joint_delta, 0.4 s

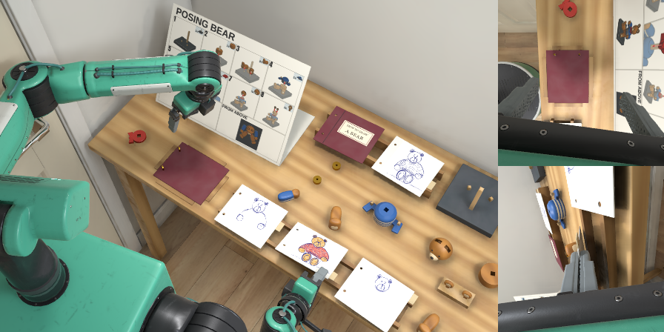R joints -19 53 -34 124 -43 -58 2, 430 -342 62, 89 -19 -42, -41 9 -91, 1. L joints 78 16 -84 82 68 -105 -50, 642 73 229, 6 29 -95, 92 -39 -6, 110. Torso joints 765. Base. Camera -145 -461 1522, 46 23 -86, 38 -92 -4

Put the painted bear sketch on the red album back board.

R508476477576459422444499 L500500500499500501499500 B500500500
